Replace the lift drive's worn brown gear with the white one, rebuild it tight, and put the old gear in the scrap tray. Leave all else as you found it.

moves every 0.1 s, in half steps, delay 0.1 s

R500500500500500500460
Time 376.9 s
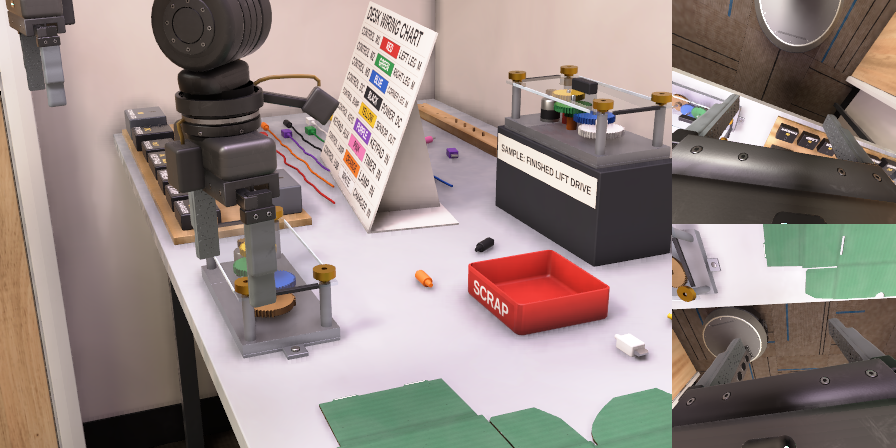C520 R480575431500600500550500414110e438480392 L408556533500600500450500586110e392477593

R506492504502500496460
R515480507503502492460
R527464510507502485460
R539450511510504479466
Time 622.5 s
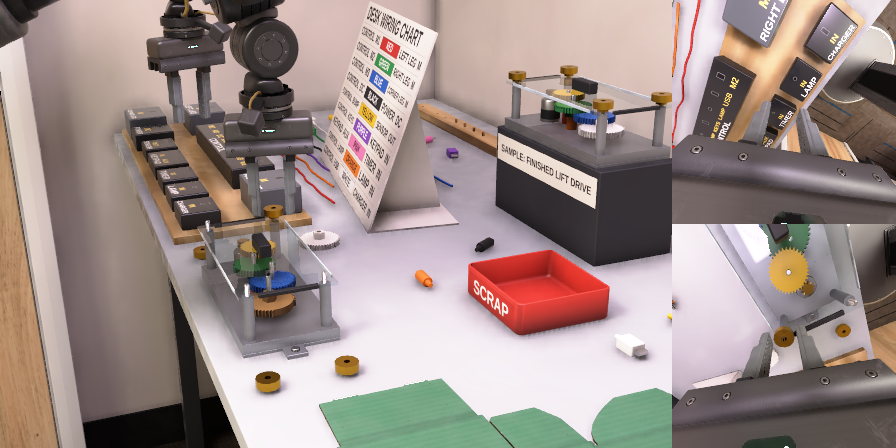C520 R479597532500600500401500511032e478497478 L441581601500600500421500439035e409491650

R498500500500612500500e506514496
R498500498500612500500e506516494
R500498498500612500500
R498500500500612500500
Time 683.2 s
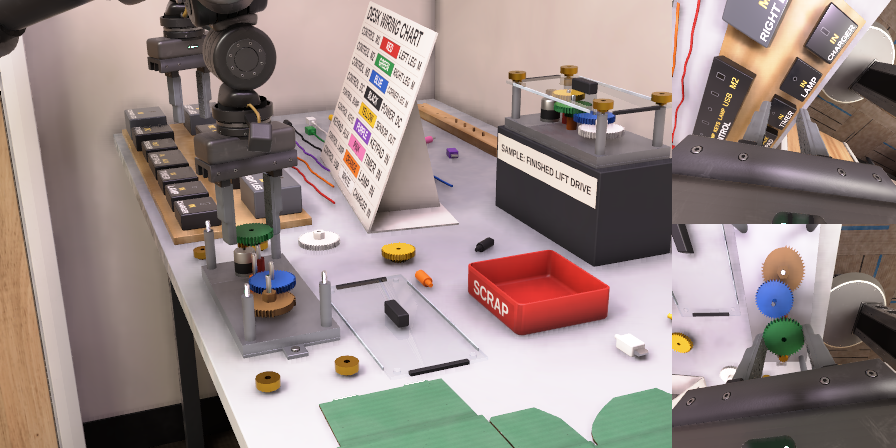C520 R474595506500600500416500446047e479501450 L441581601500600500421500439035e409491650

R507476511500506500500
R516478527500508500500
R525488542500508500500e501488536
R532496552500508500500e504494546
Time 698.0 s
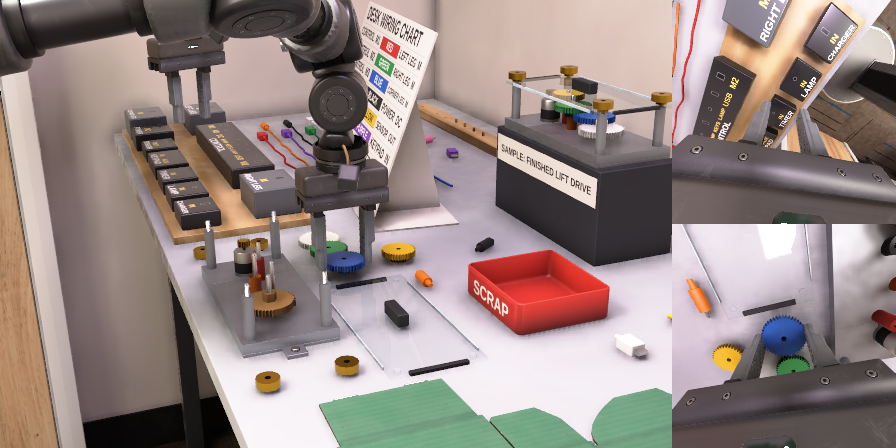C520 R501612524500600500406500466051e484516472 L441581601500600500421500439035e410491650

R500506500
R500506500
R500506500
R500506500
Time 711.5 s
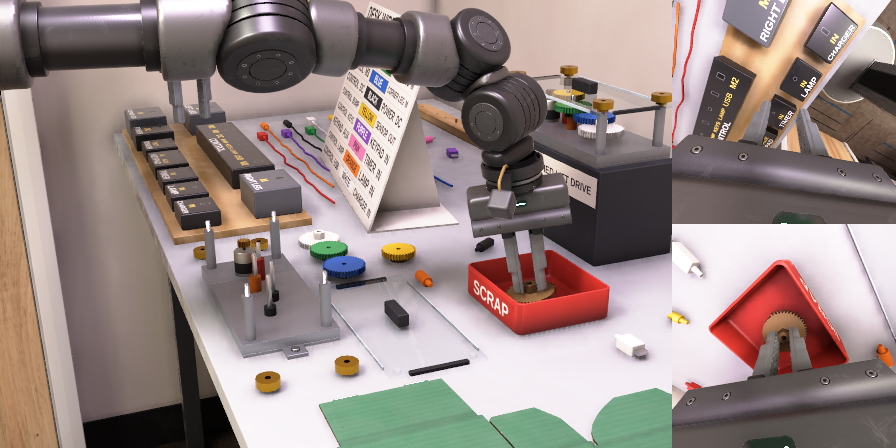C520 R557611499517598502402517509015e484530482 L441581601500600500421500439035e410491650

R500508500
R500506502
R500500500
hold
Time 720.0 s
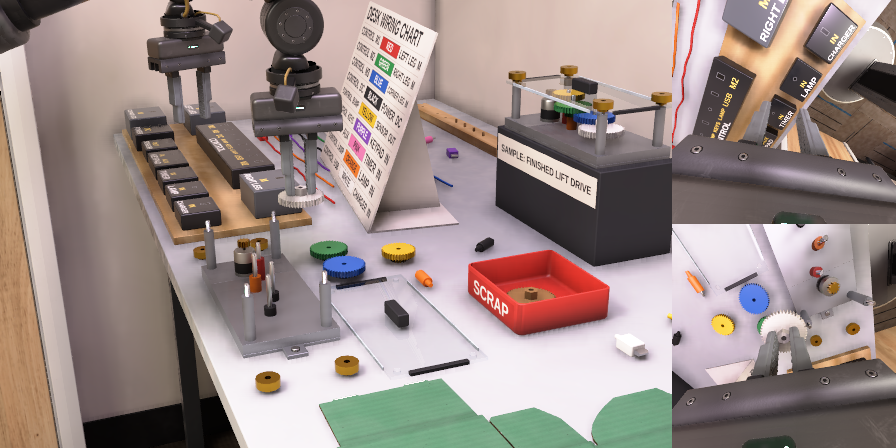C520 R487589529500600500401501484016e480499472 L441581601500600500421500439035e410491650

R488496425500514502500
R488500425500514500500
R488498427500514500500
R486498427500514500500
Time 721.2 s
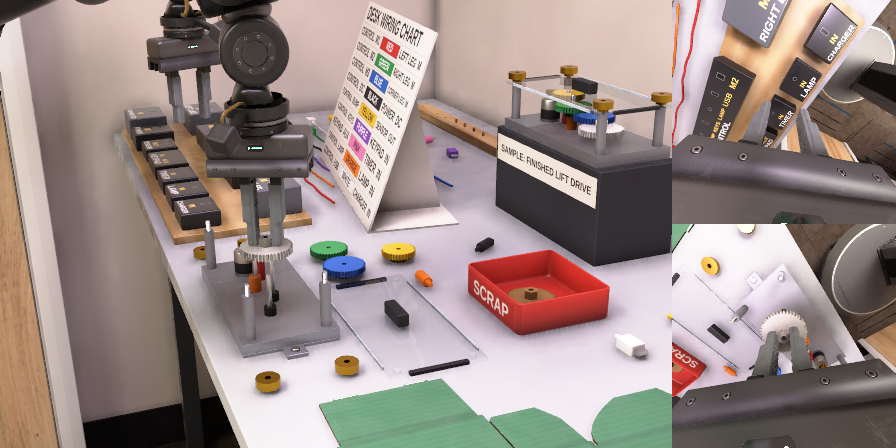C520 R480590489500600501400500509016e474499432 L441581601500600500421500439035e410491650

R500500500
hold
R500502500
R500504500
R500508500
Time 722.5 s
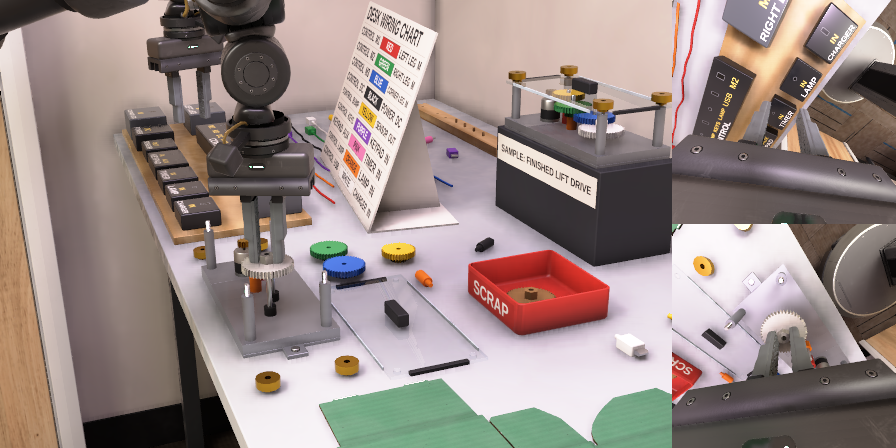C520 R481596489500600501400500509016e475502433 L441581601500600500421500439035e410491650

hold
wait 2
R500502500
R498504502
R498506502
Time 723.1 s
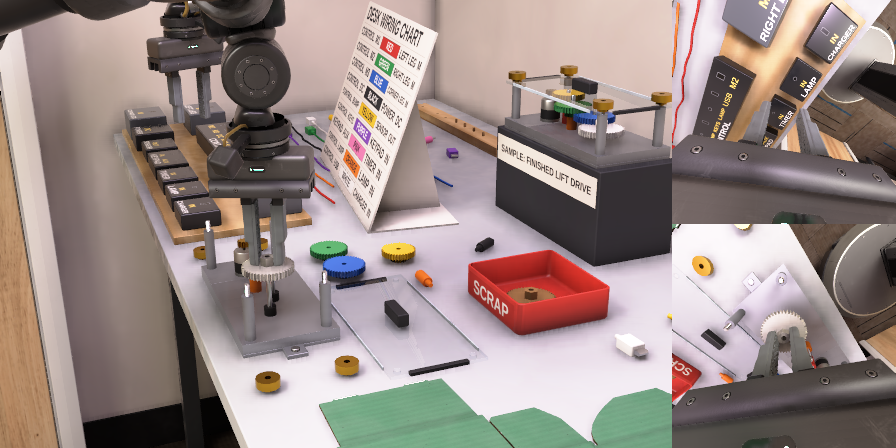C520 R481596489500600501400500509016e476503433 L441581601500600500421500439035e410491650

R500506502
R500506500
R500506500
R498506500
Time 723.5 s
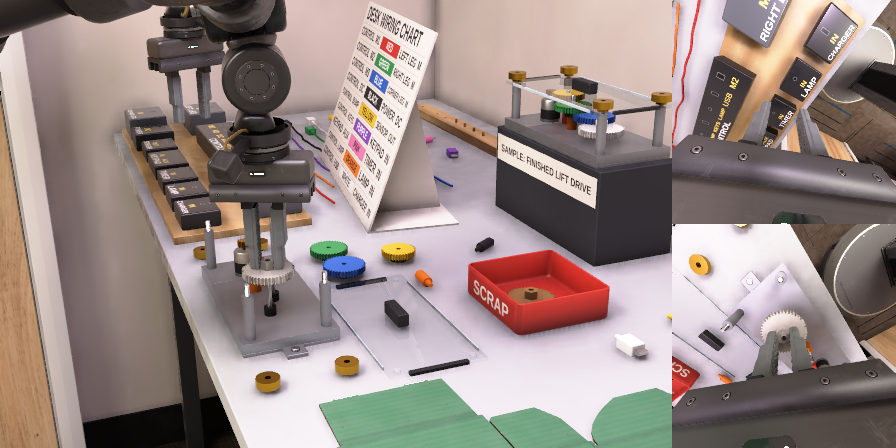C520 R481598489500600500400500509016e476504434 L441581601500600500421500439035e410491650

R498506500
R498506500
R500506500
R500506500
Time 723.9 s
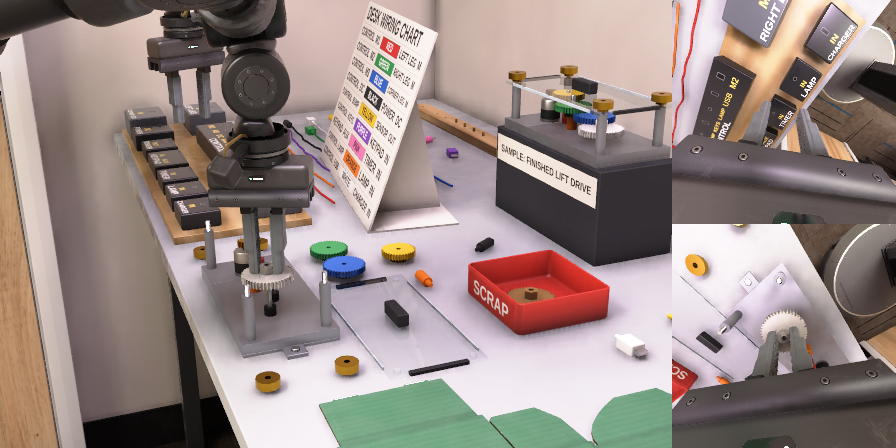C520 R480599489500600500400500509016e476505434 L441581601500600500421500439035e410491650

R500506500
R500506500
R498508500
R498508500
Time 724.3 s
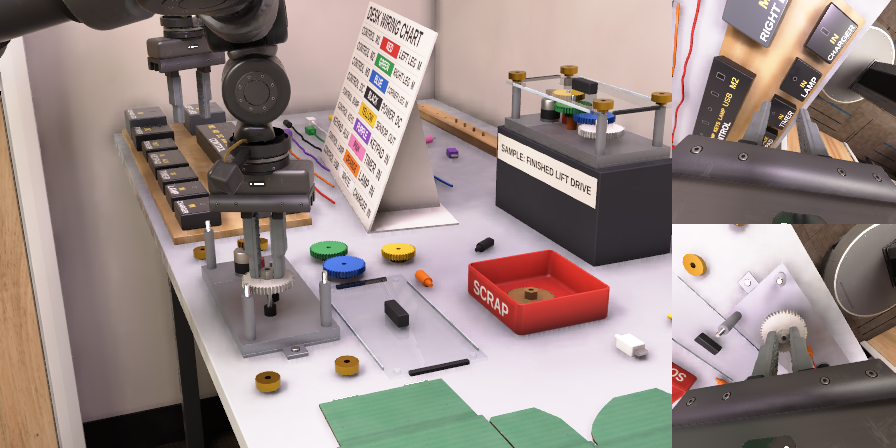C520 R480600489500600500400500509016e477506434 L441581601500600500421500439035e410491650

R500506500
R502506500
R500506500
R498506500
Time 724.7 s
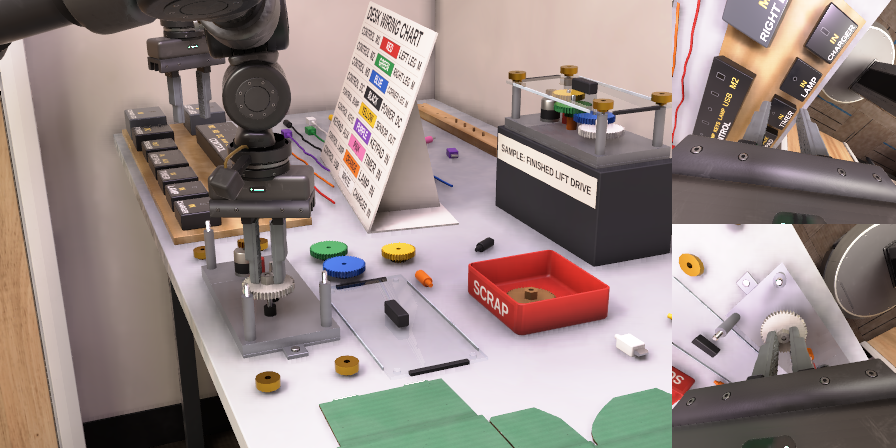C520 R480602489500600500400500509016e477507434 L441581601500600500421500439035e410491650

R498506500
R500506500
R500506500
R500506500
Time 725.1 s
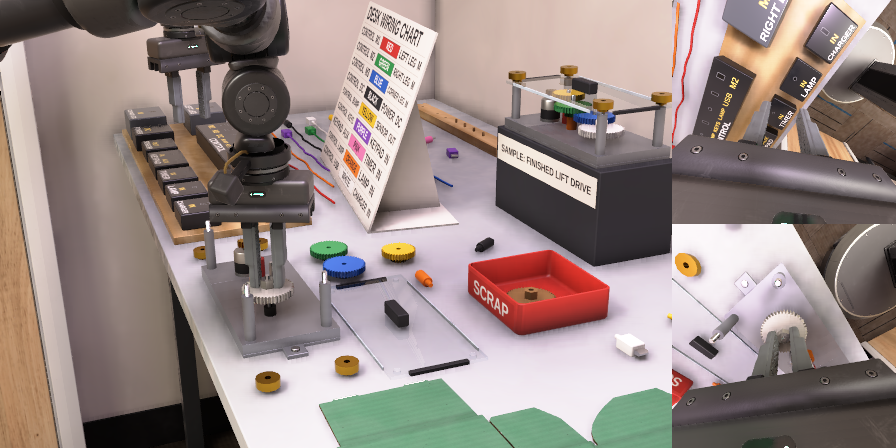C520 R480603489500600501400500509016e477508434 L441581601500600500421500439035e410491650

R500506500
R502506500
R500506500
R500506500
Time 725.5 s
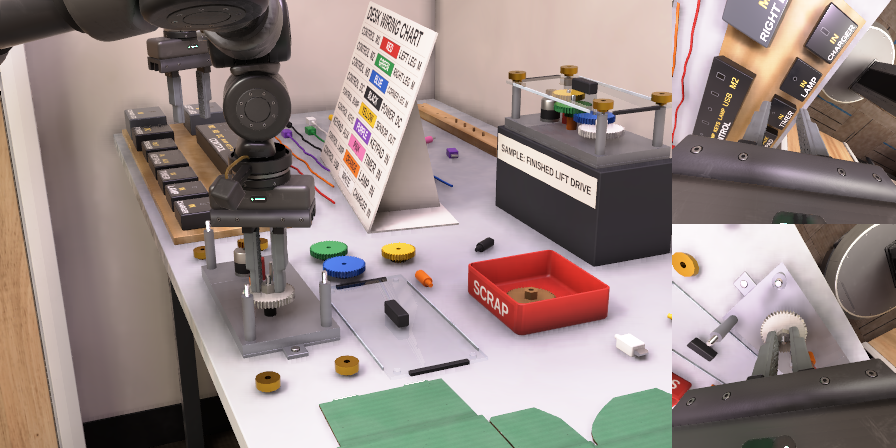C520 R480605489500600500400500509016e478509434 L441581601500600500421500439035e410491650

R500506500
R500506500
R500506500
R500508500
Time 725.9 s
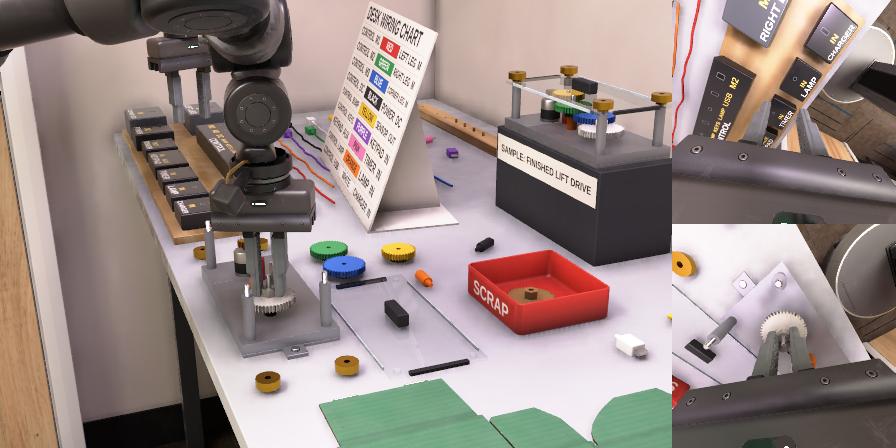C520 R480606489500600500400500509016e478510435 L441581601500600500421500439035e410491650

R498508500
R498506500
R500506500
R500500500
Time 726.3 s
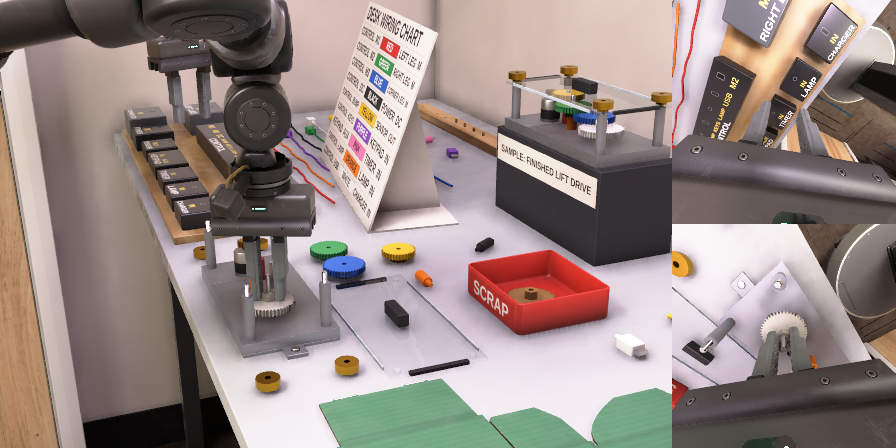C520 R480607489500600500400500509016e478511435 L441581601500600500421500439035e410491650

hold
hold
hold
hold
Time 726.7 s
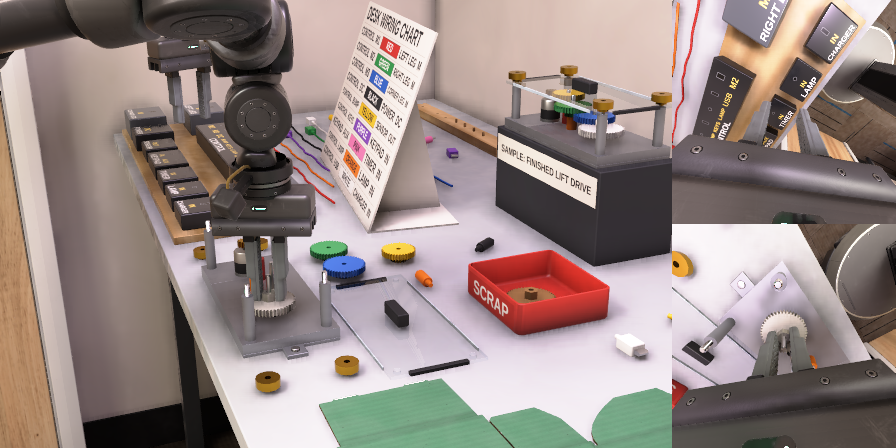C520 R480607489500600501400500509016e478511435 L441581601500600500421500439035e410491650

hold
R498500500500500500515
R498500500500500500512
R500500500
hold
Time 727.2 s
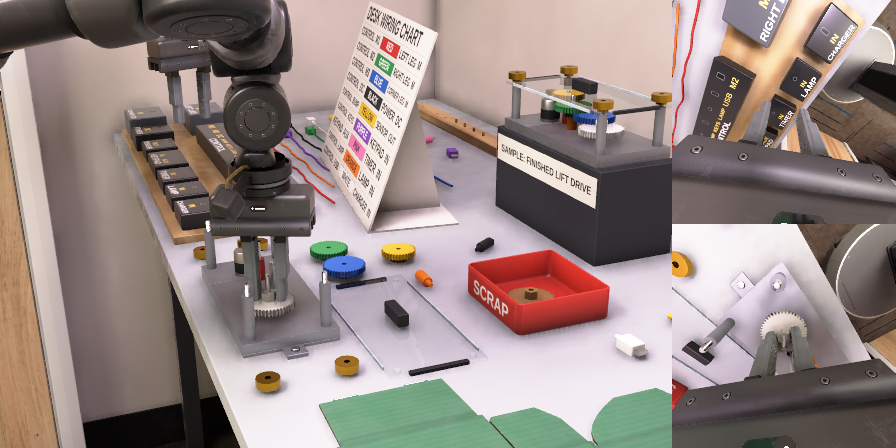C520 R480607489500600500400500509027e478511435 L441581601500600500421500439035e410491650

R500494500
R500480498
R502460500500500500538
R505444508500496500500
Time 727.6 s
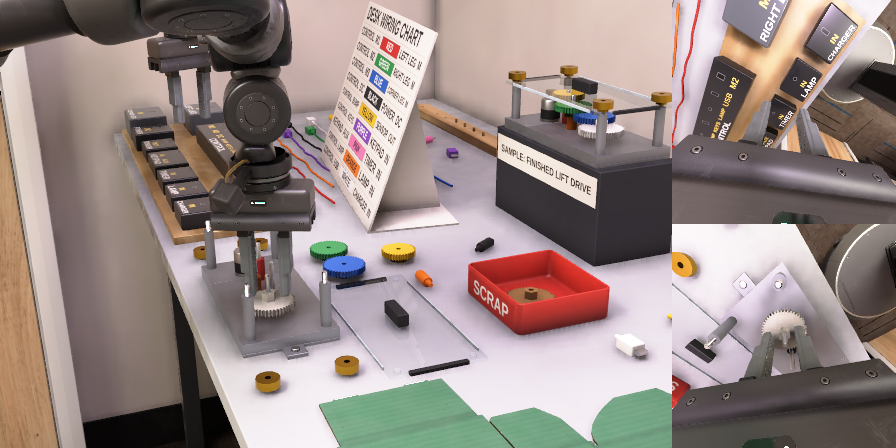C520 R480603489500600501400500509028e477508434 L441581601500600500421500439035e410491650

R510438521500490500500
R519450537498484500500
R528470550498480500500
R535492559500478500500
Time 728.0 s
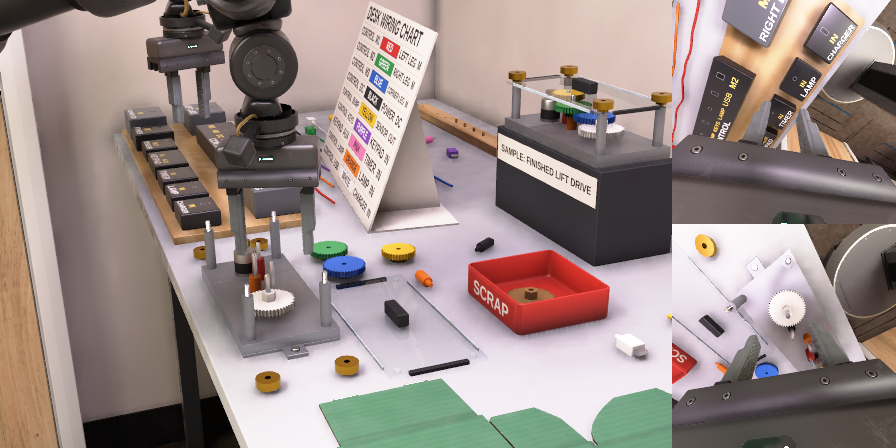C520 R483594494500600500400500501066e477503437 L441581601500600500421500439035e410491650

R537504565500478500500
R539506567500478500500e514498573
R542504569500476500500e510496575
R541504567500478500500
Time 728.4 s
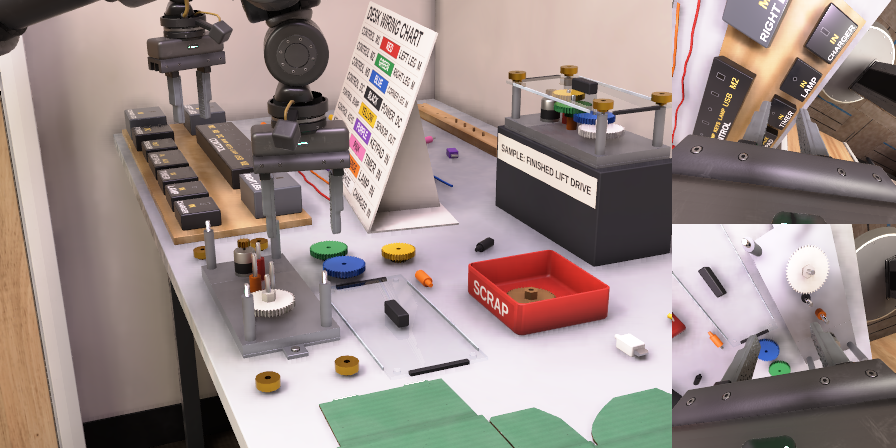C520 R491594508500600500401500485066e480502451 L441581601500600500421500439035e410491650

R539510565500478500500
R537520559502480498500
R530534550502484498500
R521550536500488498500
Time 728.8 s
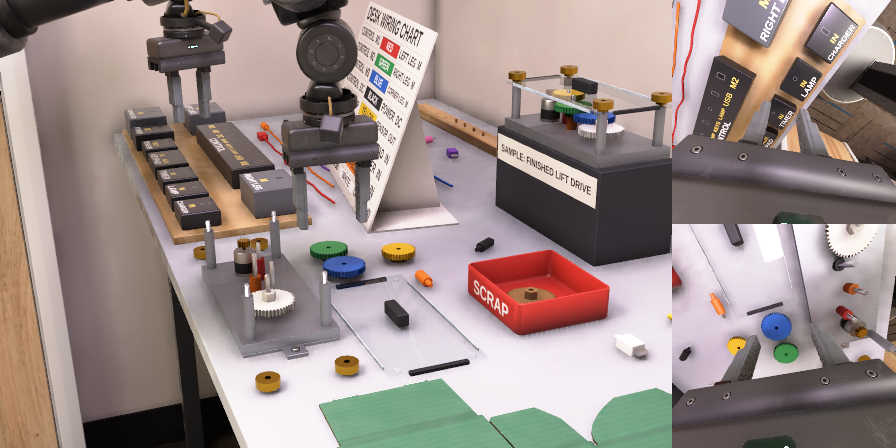C520 R499597521500600500405500470066e481503465 L441581601500600500421500439035e410491650

R514558523500492500500
R507552510
R502538502
R500518500
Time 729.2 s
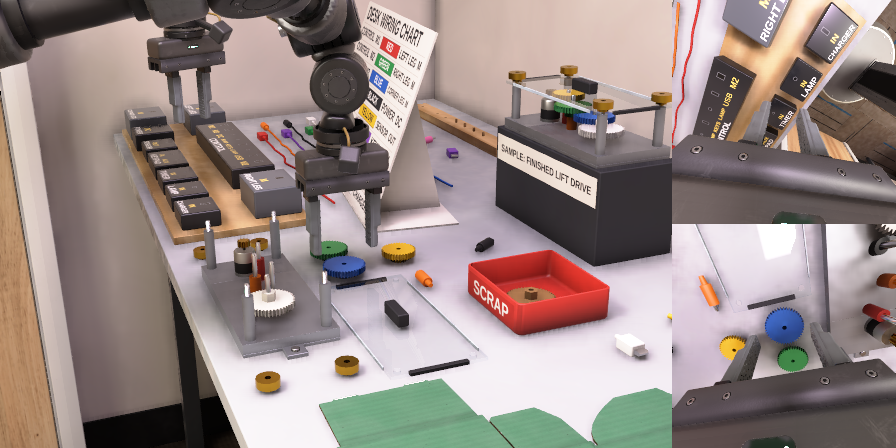C520 R502608525499600500406499465066e483511473 L441581601500600500421500439035e410491650

hold
hold
hold
R500504498500500500503
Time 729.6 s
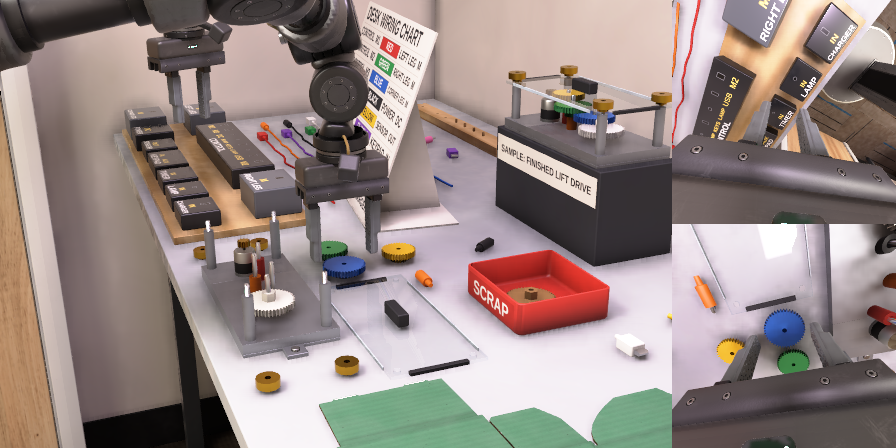C520 R501609525500600500406500465066e483512473 L441581601500600500421500439035e410491650

R500510496
R500516496500500500496
R500520498
R500520498
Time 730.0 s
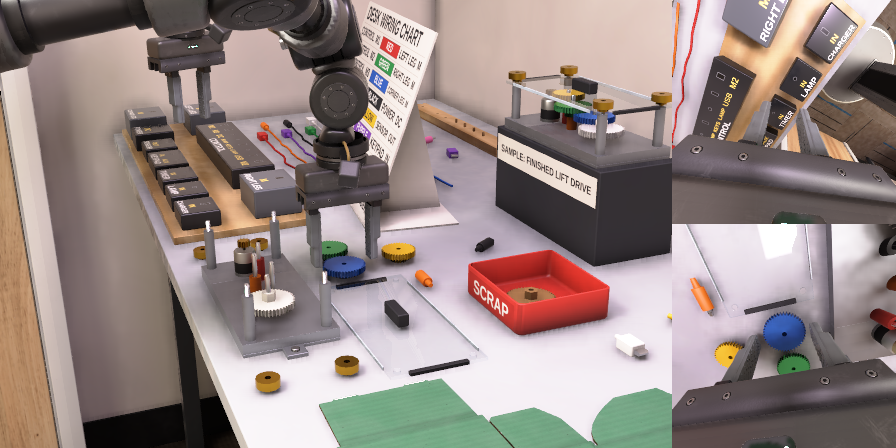C520 R502611524500600500406500465064e483513473 L441581601500600500421500439035e410491650

R498514500
R498506500
hold
R500500500
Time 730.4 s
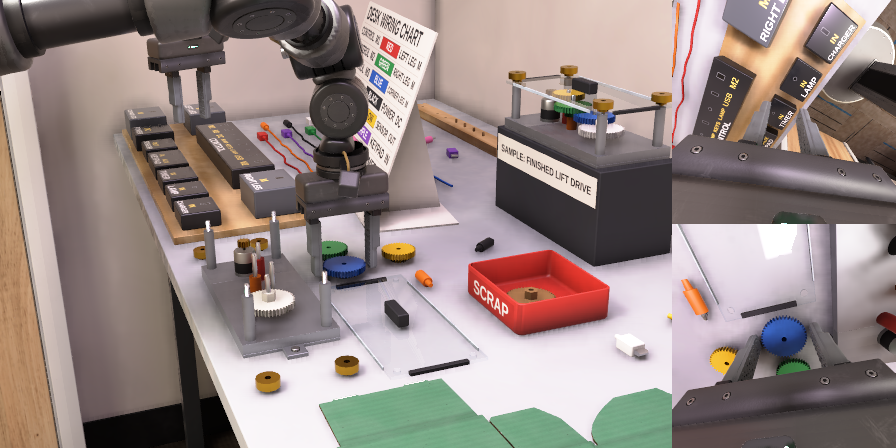C520 R501614524500600500406500465064e484516473 L441581601500600500421500439035e410491650

R500500500500500500495
hold
hold
R500500500500500500495
hold
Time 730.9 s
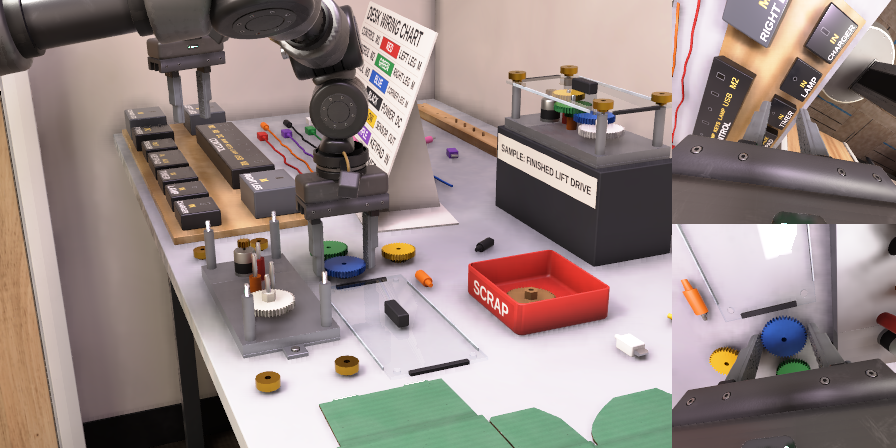C520 R501614524500600500406500465059e484516473 L441581601500600500421500439035e410491650

R500500500500500500495
hold
R500500500500500500495
hold
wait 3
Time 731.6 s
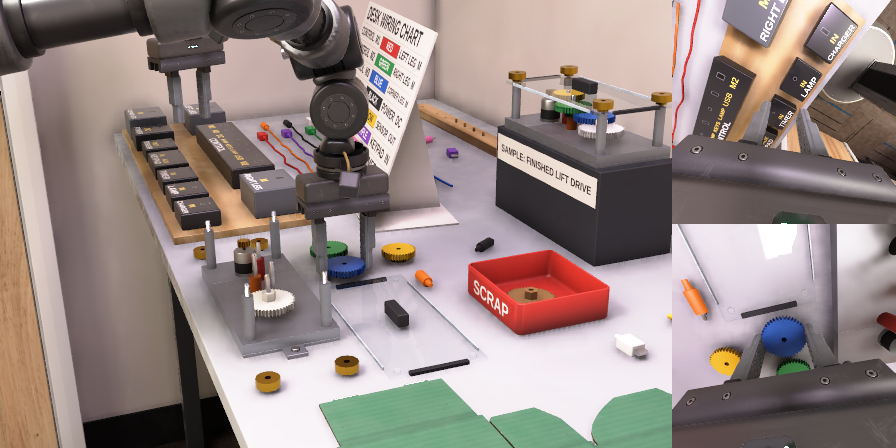C520 R501614524500600500406500465051e484516473 L441581601500600500421500439035e410491650

R498486500
R498472500
R498454498
R496444496500502500500
R493438492500504500500
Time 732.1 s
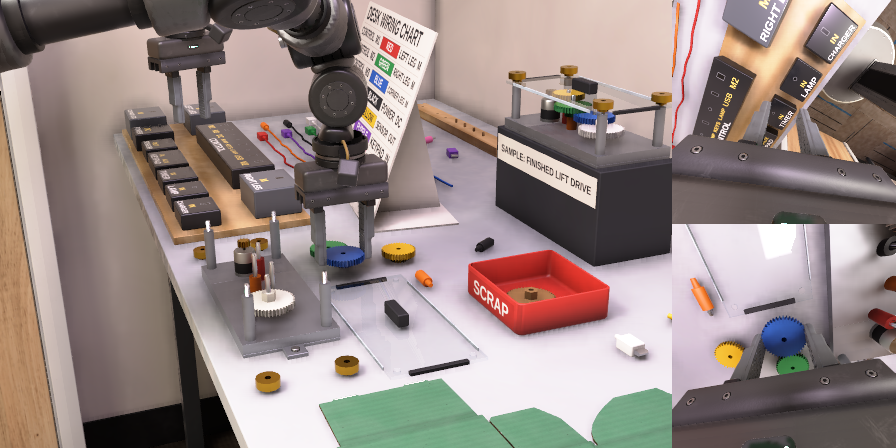C520 R501608524500600500406500466051e483510471 L441581601500600500421500439035e410491650

R489438489500504500500
R489438485500504500500
R487442483500504500500
R478462470500508500500e491468467
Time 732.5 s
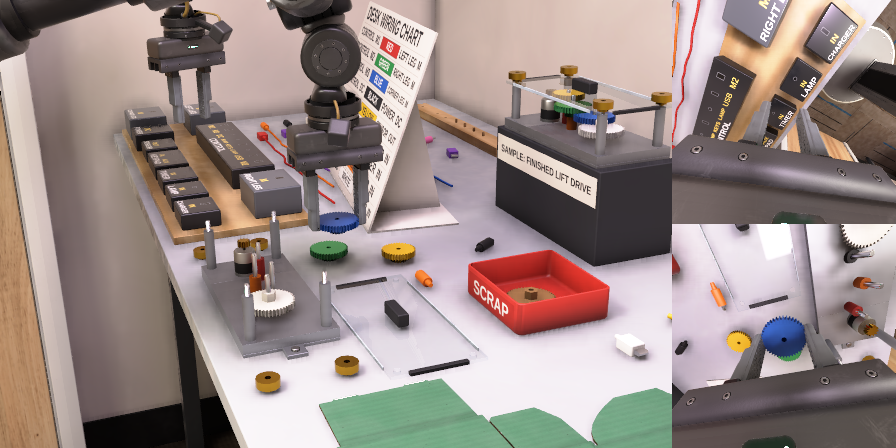C520 R499596522500600500405500468051e482504468 L441581601500600500421500439035e410491650

R469482458500514500500
R460492453500516500500
R458496451500516502500
R460494451500516502500
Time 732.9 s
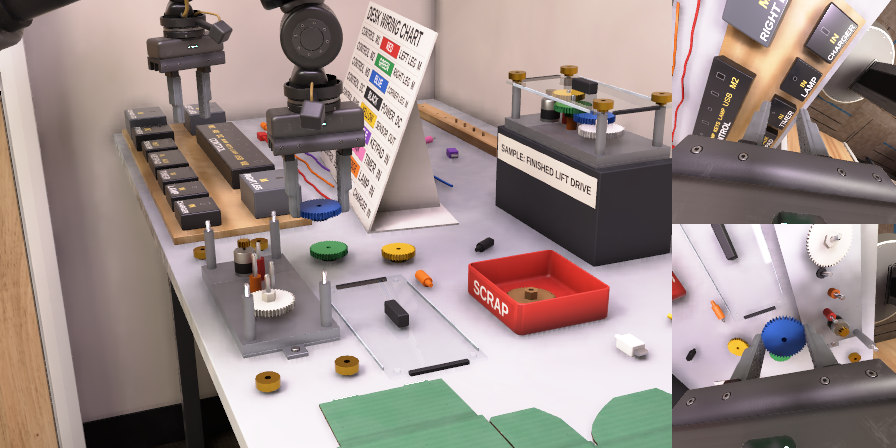C520 R493591515501600500403501476051e480499459 L441581601500600500421500439035e410491650

R460494453498516502500
R460498453498516500500
R462504455500514500500
R471508462
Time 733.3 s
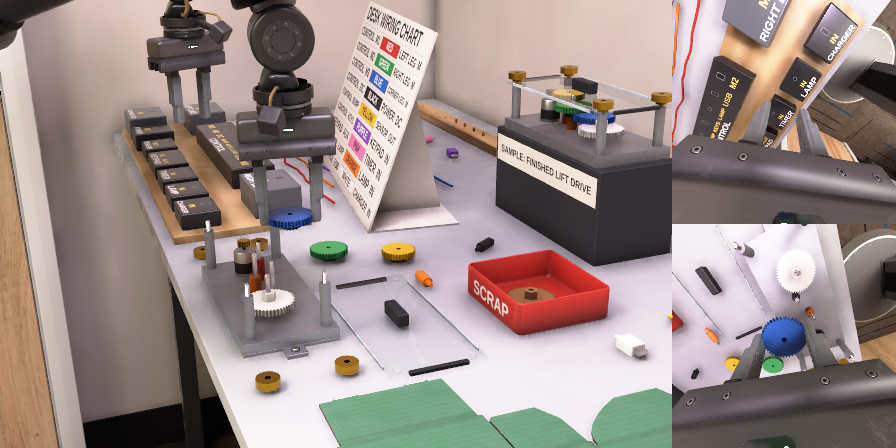C520 R485590505500600500401500487051e479499448 L441581601500600500421500439035e410491650

R480510473
R489508487
hold
hold
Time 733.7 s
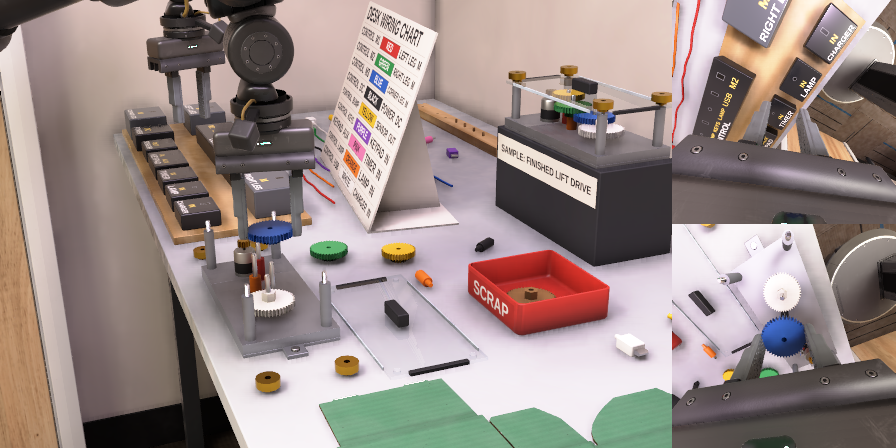C520 R481592499500600501400500490051e478500442 L441581601500600500421500439035e410491650

hold
hold
R500502500
R500506500
R500512498
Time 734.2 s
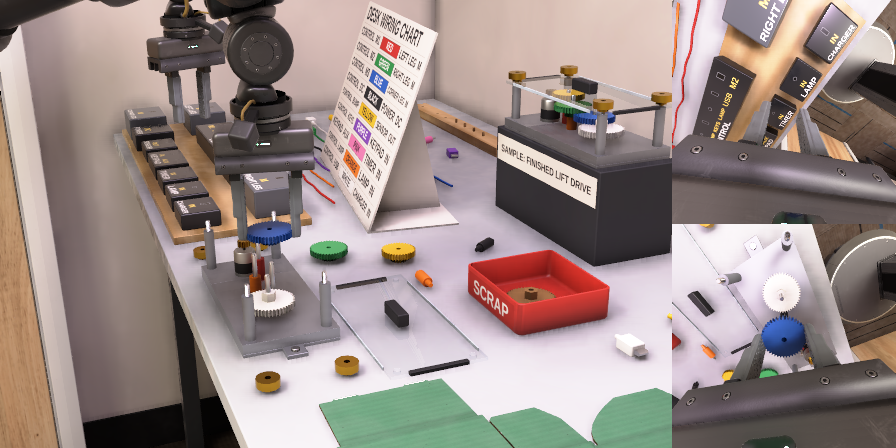C520 R481592499500600500400500490051e478501442 L441581601500600500421500439035e410491650

R498514498
R498516498
R500514498
R500512500
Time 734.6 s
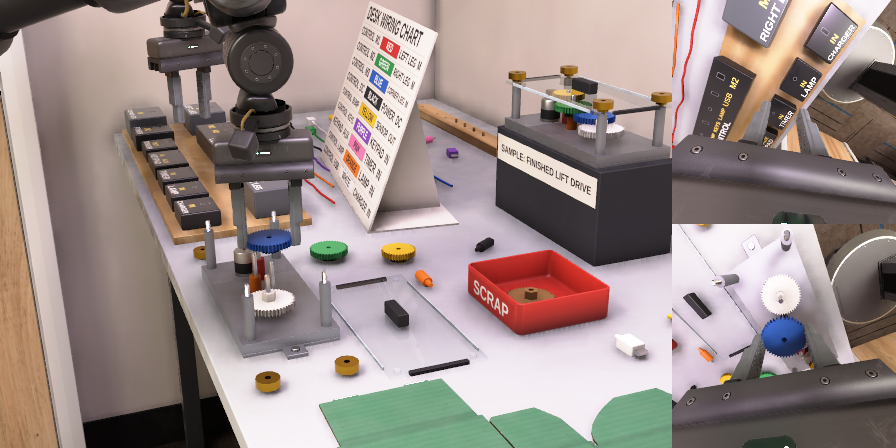C520 R480595499500600500400500490051e478503442 L441581601500600500421500439035e410491650

R500510500
hold
hold
hold
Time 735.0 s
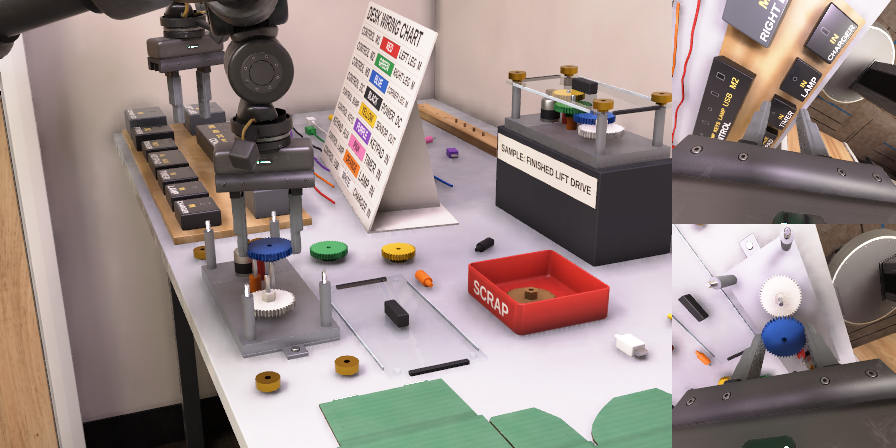C520 R480597499500600500400500490051e479504442 L441581601500600500421500439035e410491650

R500500500
R500504502
R500506502
R500506500
R498506500
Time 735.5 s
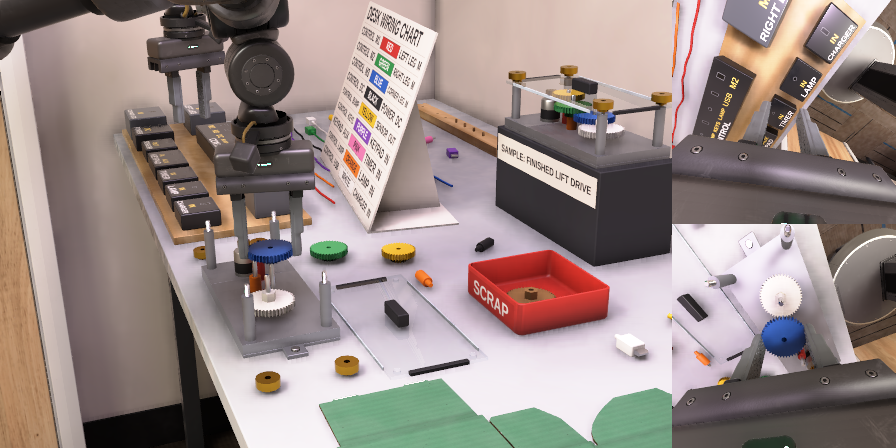C520 R480598499500600500400500490051e479505443 L441581601500600500421500439035e410491650

R498508500e500498506
R500500500e500500500
hold
hold
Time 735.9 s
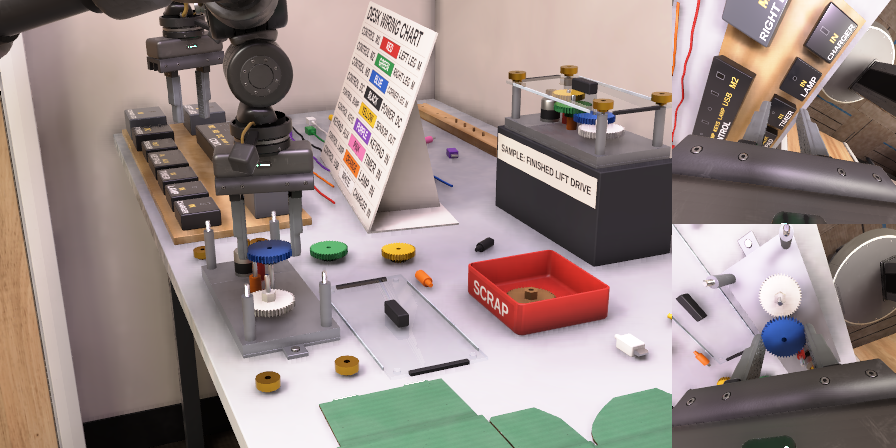C520 R480598499500600500400500490051e479504443 L441581601500600500421500439035e410491650

hold
hold
hold
hold
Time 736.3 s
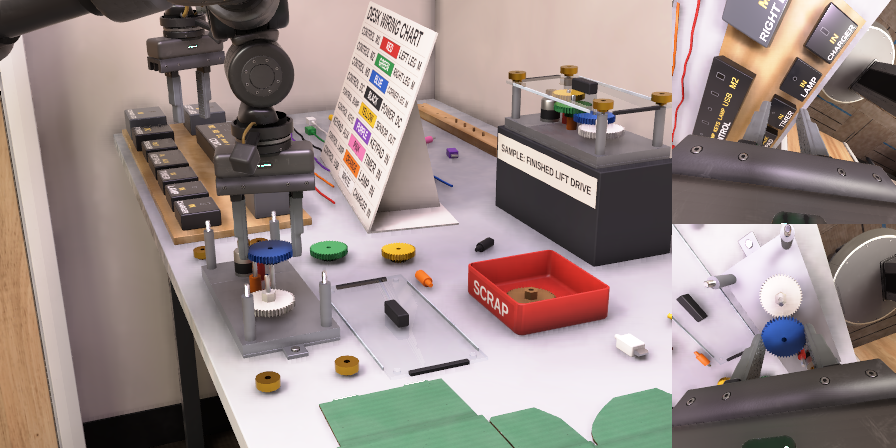C520 R480598499500600500400500490051e479505443 L441581601500600500421500439035e410491650

hold
R500498498
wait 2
R498500500
R498502500
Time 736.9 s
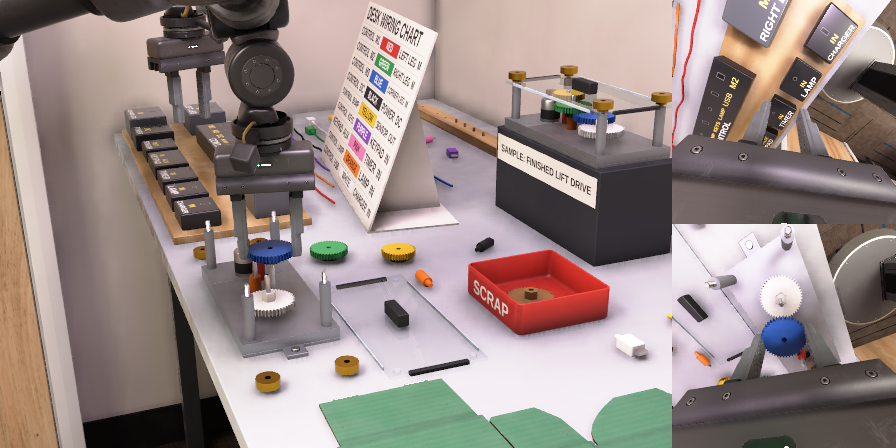C520 R480598499500600500400500490051e479505442 L441581601500600500421500439035e410491650

R500504500
R500506500
R500508500
R500500500
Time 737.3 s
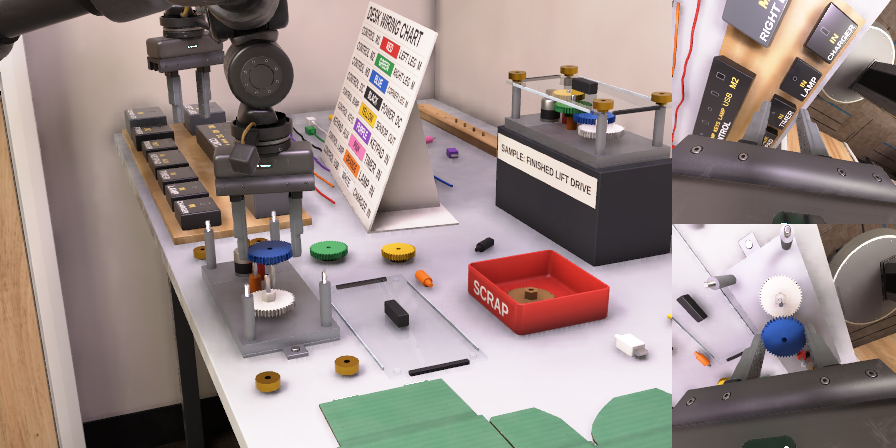C520 R480598499500600500400500490051e479505443 L441581601500600500421500439035e410491650

hold
hold
hold
hold
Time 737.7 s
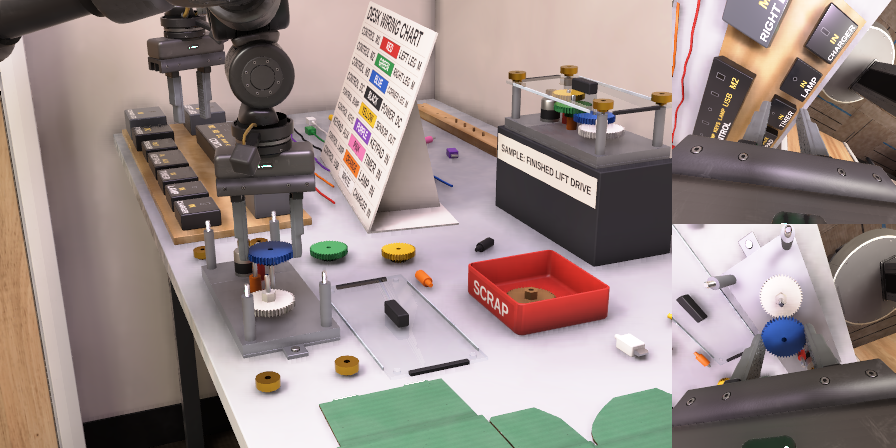C520 R480598499500600500400500490051e479505443 L441581601500600500421500439035e410491650

hold
R500500500500500500492
R500502500
R500504500
R498506500
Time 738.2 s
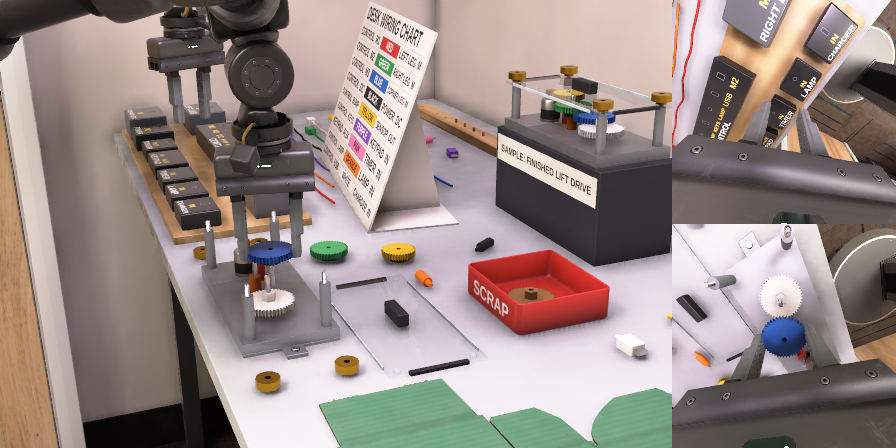C520 R480598499500600500400500490051e479505443 L441581601500600500421500439035e410491650

R498506500
R500506500
R500506500
R500506500
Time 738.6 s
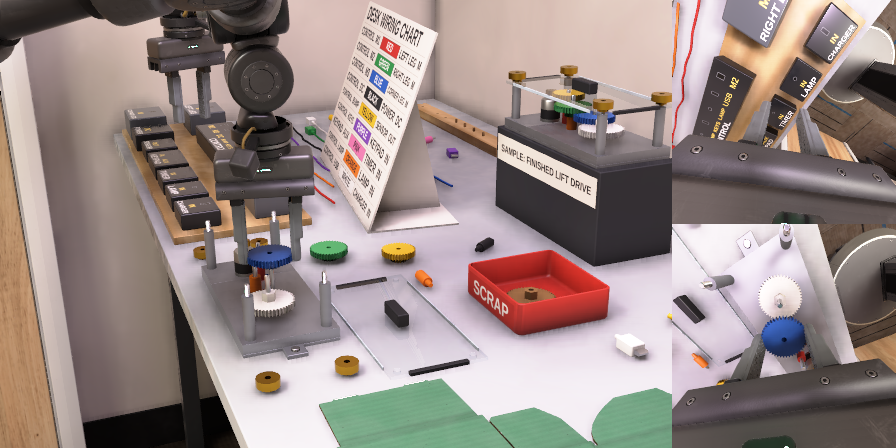C520 R480599499500600500400500490051e479506443 L441581601500600500421500439035e410491650

R500506500
R500506500
R500506500
R500506500
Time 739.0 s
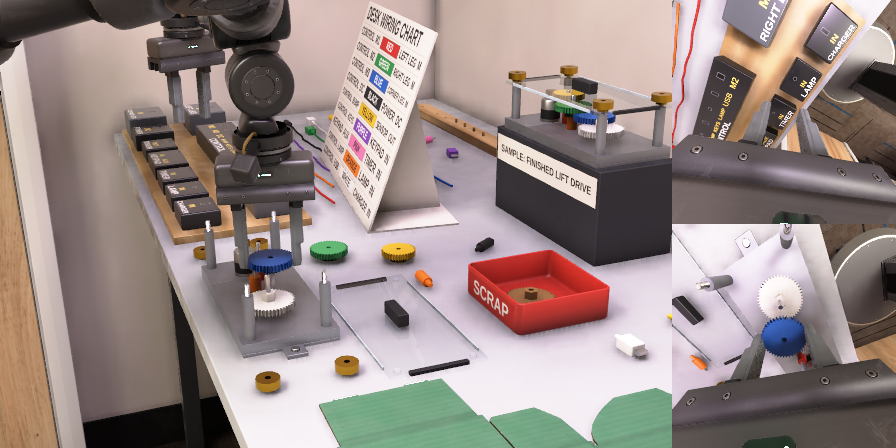C520 R480601499500600500400500490051e480507443 L441581601500600500421500439035e410491650

R500506500
R500506500
R498506500
R498506500
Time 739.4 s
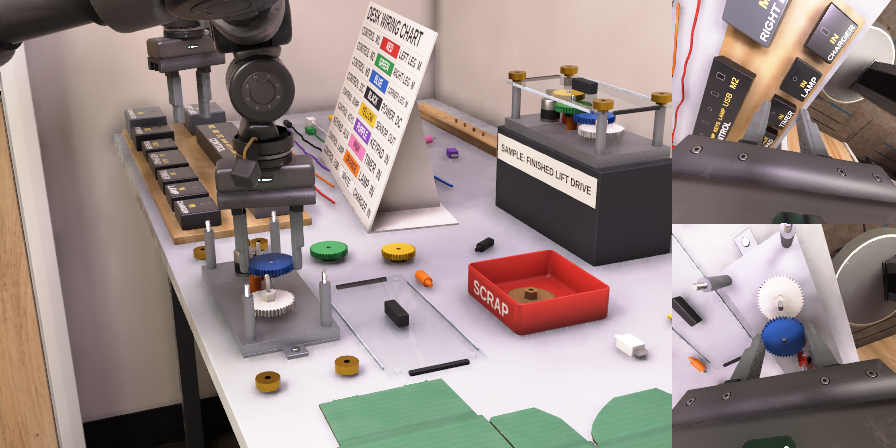C520 R480602499500600500400500490051e480508443 L441581601500600500421500439035e410491650

R500506500
R500506500
R500506500
R500506500
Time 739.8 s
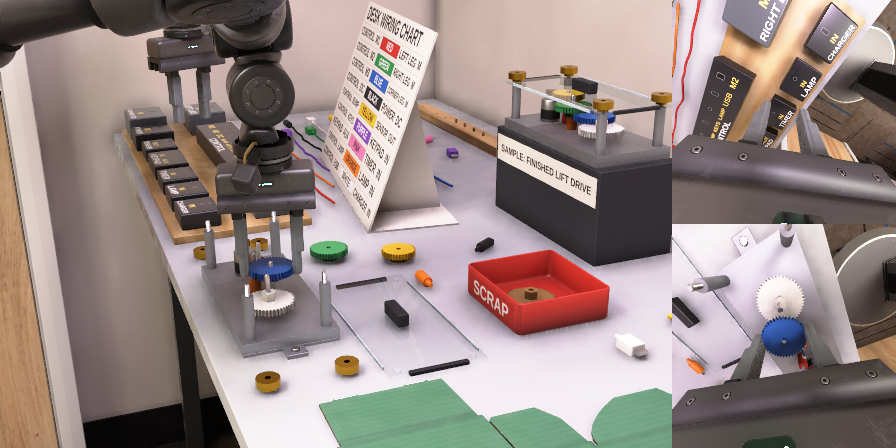C520 R480604499500600500400500490051e480509443 L441581601500600500421500439035e410491650

R500504500
R500506500
R500506500
R500506500
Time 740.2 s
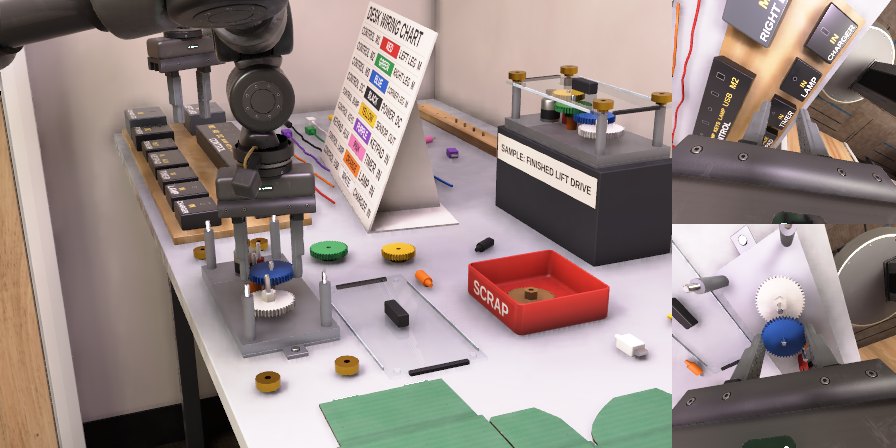C520 R480605499500600500400500490051e481510443 L441581601500600500421500439035e410491650

R498506500
R498506500
R500506500
R500506500
